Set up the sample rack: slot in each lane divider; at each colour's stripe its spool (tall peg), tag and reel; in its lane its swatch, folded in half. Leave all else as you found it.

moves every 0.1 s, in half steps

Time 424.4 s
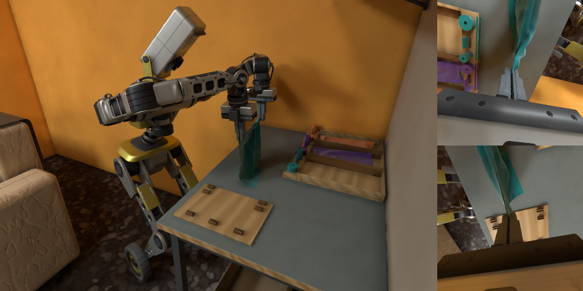C526 R518602462508600504588495452002e448554430 L543601510504600497412506548002e547557583

R459518520509500518500 L463522527511500516500
R459520520509500518500 L461520526511500518500
R457520520509500518500e496508492 L461520526511500518500
R455520518509500518500e494508492 L461520524511500516500
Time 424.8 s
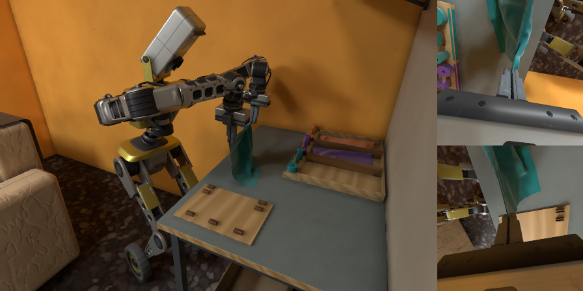C526 R510606467496599511588509453002e448557428 L535606515492600504413491548002e548559584

R455520518509500518500e494512492 L459522526511500516500e500504506
R457522520509500518500 L457522524511500516500
R457522522507500518500 L457520524511500516500
R455520522507500516500 L457520526509500516500
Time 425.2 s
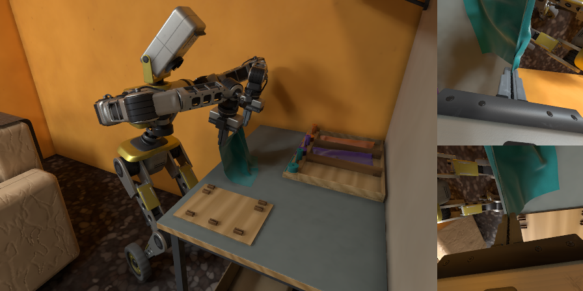C526 R501610472484597517586522454002e447560427 L526610519480597511414477547002e548560585

R455518524507502516500 L457520528509500514500
R457516524507502516500 L455520528509500514500
R455516522507500516500 L457518526509500514500
R455518520507500514500e492512490 L459518524509500514500
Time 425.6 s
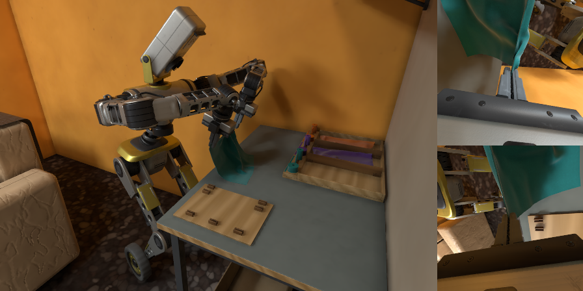C526 R492614477474594523582534455002e446564425 L517614524470594516417466545002e548563586

R459516516508500512500e492510492 L463518523507500514500
R474510509506500510500e496508494 L475510515506500508500
hold
L500500504
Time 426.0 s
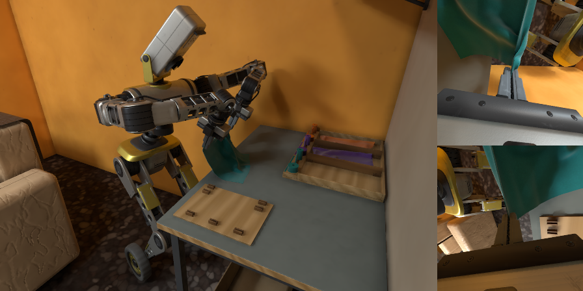C526 R487616479468591526580541456002e445565423 L512616527464592519420460544002e548564587

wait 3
L500500502
hold
R500498496498500500500 L502498500
R517486487496500494500 L520488491498500494500
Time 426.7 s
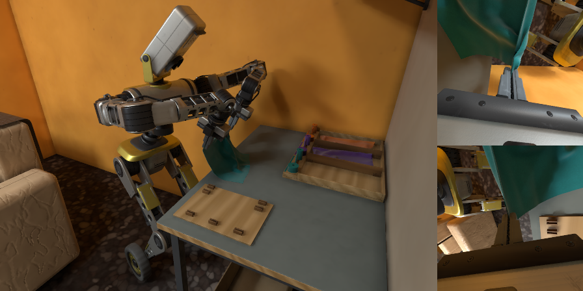C526 R487616479469591526580540456002e445565423 L512616527465592519419460544002e548564587

R537474475492500488500 L541476478494500488500
R549464470491498486500 L551468472493502484500
R551460470489500484500 L553468472493502484500
R553458468489500484500 L555468470491500484500e496480490
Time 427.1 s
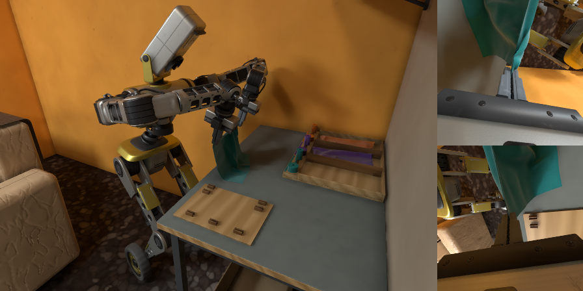C526 R498609473479596520584528454002e447561426 L523610521475596513416472546002e548562585

R553458468491500484500e507470518 L555470466491500482500e497476486
R553458468491500484500 L553468466491500482500
R551458470489500482500 L551466466491500482500
R549460472489500480500 L551468470491500480500
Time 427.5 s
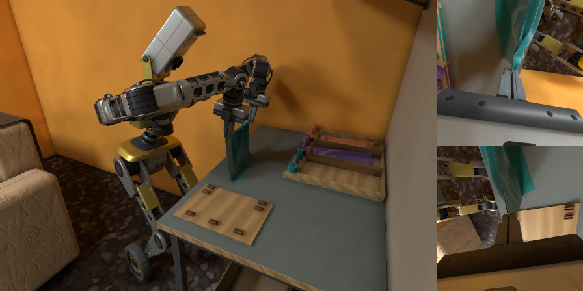C526 R509600467491599513587514453002e448556430 L534603513487599506413486547002e548557582

R545462474487500477500 L549470472489500478500
R541464478487500477500 L547470474487500477500
R541462478487500477500 L547470476487500477500
R543464476487500477500e496476512 L547470474487500475500
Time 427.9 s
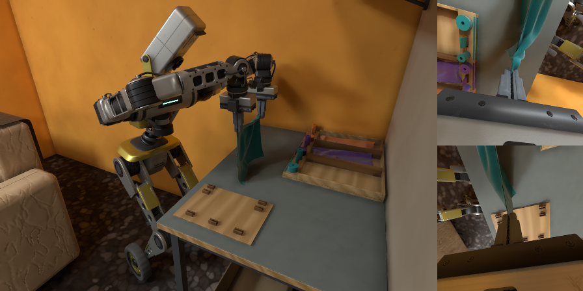C526 R518592462507600504588496452002e449551432 L545597508504600497412505548002e548555580

R545466476487500477500e496476512 L545470474487500475500e494482496
R545466476487500475500 L543470476489500478500
R543468476487500475500 L543472476489500478500
R537486479489500482500 L537490477491502480500
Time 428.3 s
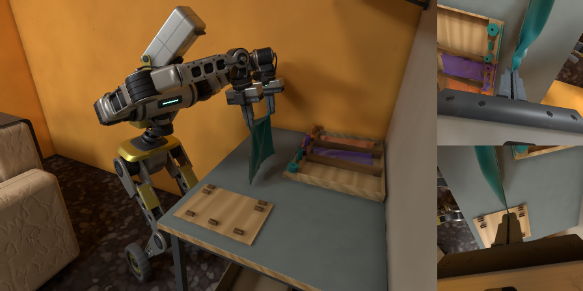C526 R527585457524597495585476454002e448547434 L554591502520597489415523547002e547552579

R531504481493500486500 L531510479493504484500
R529514485493500486500 L529520481492504488500
R525516487494500488500 L527522483494504488500
R508526498500500498500 L510528494500508496500
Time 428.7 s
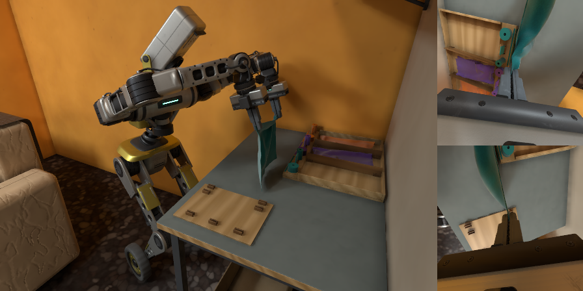C526 R533588454532594491583467455002e449549434 L560595499529595484419533548002e548554579

R490536508506500510500 L494538504508512508500
R475534515507500514500 L482536511511512514500
R469526517507500516500 L475528515511508514500
R465520517507500514500e496502496 L473520517510508512500
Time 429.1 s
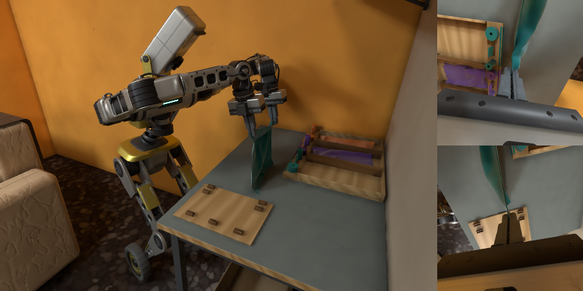C526 R528595457522597496586479453002e449552432 L555602501519598490420521556002e549556578

R465522519509500514500e496502496 L475518517509508514500e498500502
R467520517509500516500 L475518515509508514500
R467518515509500516500 L473518515509508514500
R465522519509500518500 L467524521511508516500
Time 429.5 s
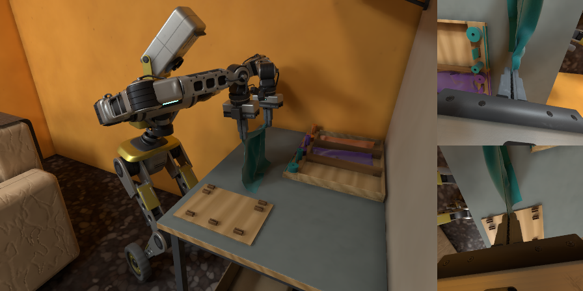C526 R521599461511599503588491452002e449553431 L550606505507600496422509562002e549557579

R461528520509500520500 L461526524511508520500
R457530524511500520500 L459526526511508520500
R455528526511500520500 L459526524511508520500
R453528524511500520500 L459526524513508521500
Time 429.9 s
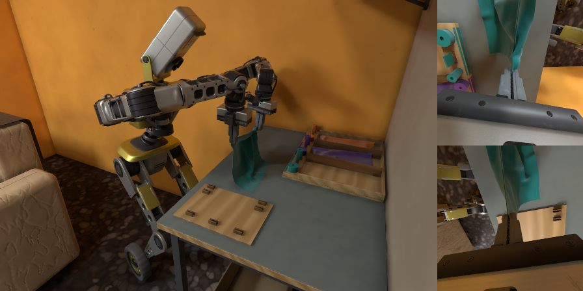C526 R511606466496599510588508452002e449557429 L541612510492600504426492567002e549560580

R453530524511500522500e496516490 L459526524513508521500
R451532526511500522500e496516490 L457528524511508522500
R449532530511500520500e496520490 L457530524509510522500
R449534532513500521500e496526490 L455530524509512522500
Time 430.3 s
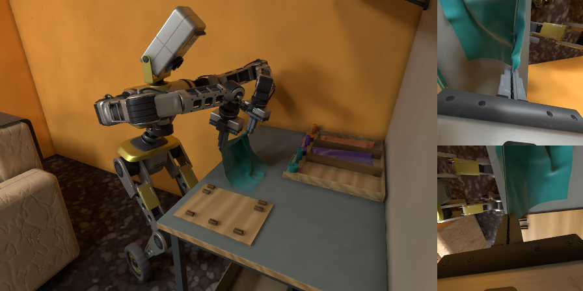C526 R501613472481596519585525454002e448561427 L531618515477597512433475570002e550562580

R451530528511500520500e498524490 L455528522509512520500e502510500
R467518517507500514500 L471518515505506514500e502502500
R488506506
R500502502 L498500502
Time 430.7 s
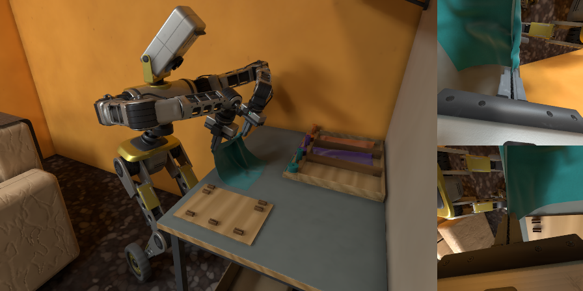C526 R495616475474594523582534455002e448564426 L526621517470594516438468572002e550564580

hold
hold
L502500500500502500500
hold
R504504496 L504504498500502498500
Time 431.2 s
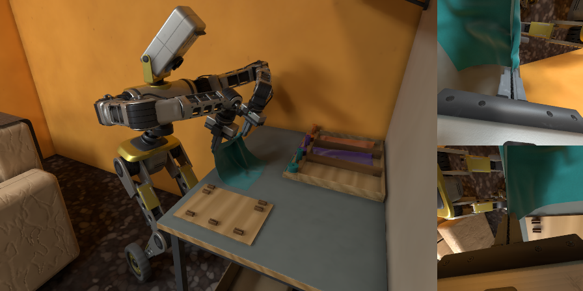C526 R495616475474594523583534455002e448564426 L527621517470594516439468572002e550564580

R517512487498500500500 L510512494496506496500
R527520479 L516520491494510496500
R529524479496498500500 L520520491492512494500
R527526479 L520518491492512492500
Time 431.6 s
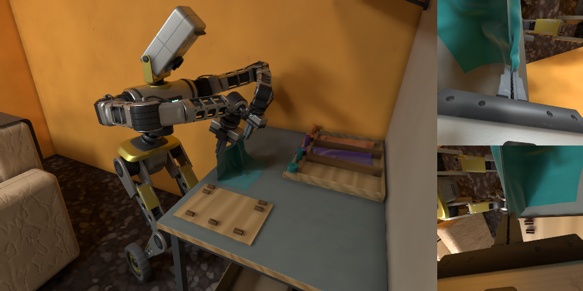C526 R500620472474594521583533455002e450566427 L530624516474595514443473577002e551565579

R527526479498500498500 L520518491492510492500
R529526481498500496500 L522520489494508494500
R529526481 L522520489494510494500
R527526481498500498500 L522522489494510492500
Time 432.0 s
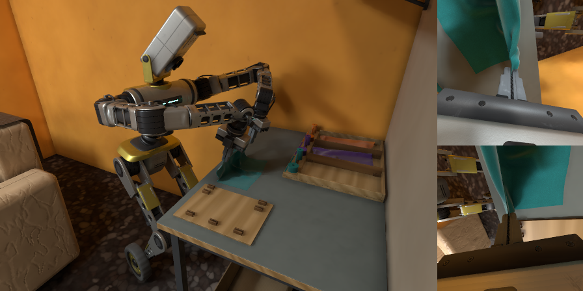C526 R506625468475595520583531455002e453570429 L534628513480597511447480582002e551566579

R525524481498500498500 L520522489494510492500
R525526481496500496500 L520520489494510492500
R525528481 L522522491494510492500
R525528483498500498500 L524524489494510494500
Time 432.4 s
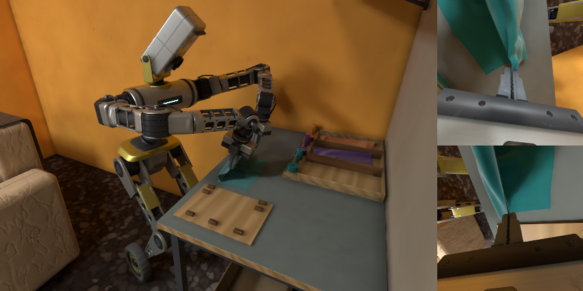C526 R512631464477596519584529454002e456573431 L538633511486599508452486587002e552567578

R525528485498500498500e511508514 L526524489496508494500
R525528483496500496500 L524524489496508494500e502500492
R525526483 L524524489494510492500
R523528483498502498500 L524524489494510492500
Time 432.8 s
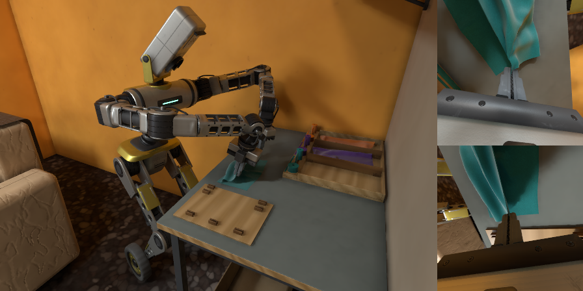C526 R517637462479596518585527454002e459576435 L544638508491599505457492590002e552568576

R523530483498502498500 L522526491496508494500
R521528485498500498500 L522524491498508494500
R521528485498500498500 L522526489496508494500
R517524487498500498500 L518522491498506494500
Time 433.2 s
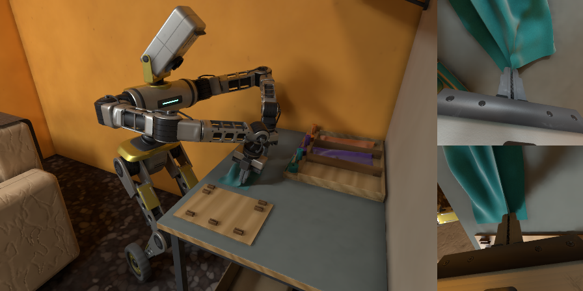C526 R522643459480596518585526454002e462580438 L548643506495600502462496593002e553570574

R510512492 L510512496
hold
hold
L502500502500500500500
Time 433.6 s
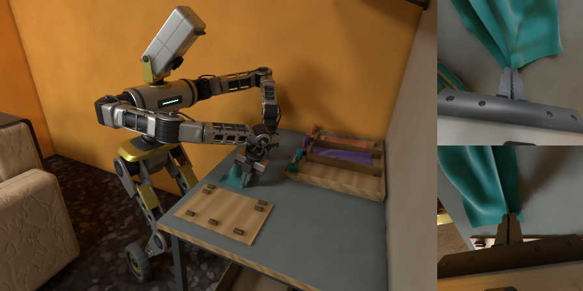C526 R523645458481597517585525454002e463581440 L549645505497600502464497593002e553570573

hold
hold
hold
R498500496498500500516 L500500502500500500520
hold
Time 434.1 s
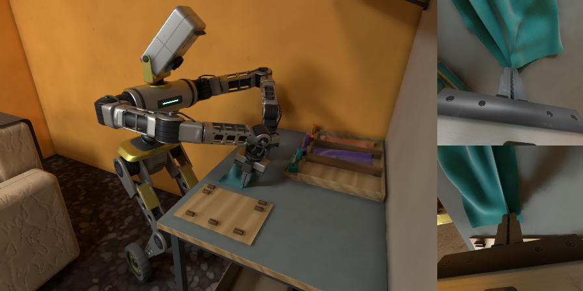C526 R523645458481597517585525454013e463581440 L550645505497600502464497593008e553570574

R500498498 L498498502
L498498500
hold
R502500500
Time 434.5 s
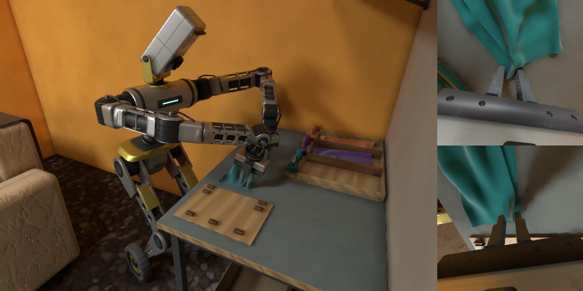C526 R523645458481597516585525453018e462581439 L549645505497600502464497593022e553570574

L500498500
R502500500
R504498498500500498500 L502496500
R510494494498500494500 L504492502
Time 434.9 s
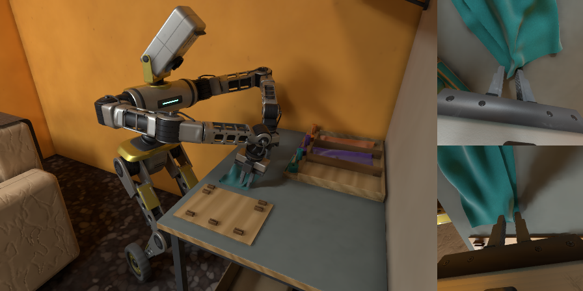C526 R524644458482597516585524454018e463581440 L550644505497600502464497593022e553570574

R512490490496500492500 L506488502
R512488488494500492500 L506488502
R510484490494500492500 L508486504500498498500
R506478492496500492500 L510480508500496498500
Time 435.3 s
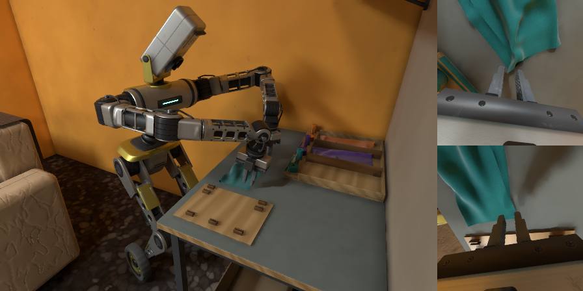C526 R526641455488598513587517453018e462579439 L551641506497600502463497593022e553569575

R500472492496500492500 L510472508498494496500
R496470490496500492500 L510470506496494496500
R492468492494500494500 L508470510498488496500
R486468493494500496500 L499472514500478498500
